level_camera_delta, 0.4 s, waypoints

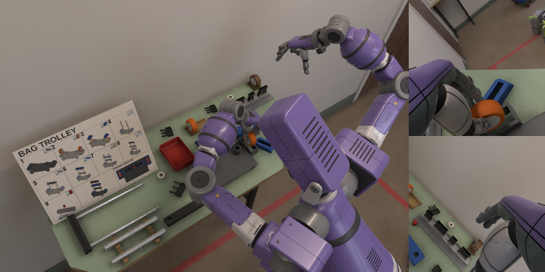R 357 891 1041, 0 100 0, -77 0 63, 96, tips 15 -12 123, 24 105 124, 6 106 125, -10 40 66. L 219 1120 884, 0 100 1, -82 0 -57, 18, tips 15 -31 123, 23 -64 125, 6 -64 125, -10 -42 56. Base. Camera 1223, 3 79 61, 100 -3 0

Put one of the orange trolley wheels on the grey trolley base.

R500500500t500500500i499500500m500500500r500500500 L500508500500500498486t503474490i498515495m499513494r500500500 B500499500
